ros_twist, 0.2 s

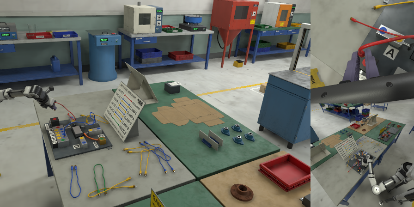R 726 243 152, 40 48 -78, 77 -64 0, 13. Base. Camera 759 -1545 1003, 34 84 -43, 93 -35 5

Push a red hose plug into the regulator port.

twist: {linear: {x: -0.030, y: -0.037, z: -0.145}, angular: {x: 0.00, y: 0.00, z: 0.00}}
gripper: {position: 0.000}
cmd_vel: {linear: {x: 0.000, y: 0.000}, angular: {z: 0.00}}
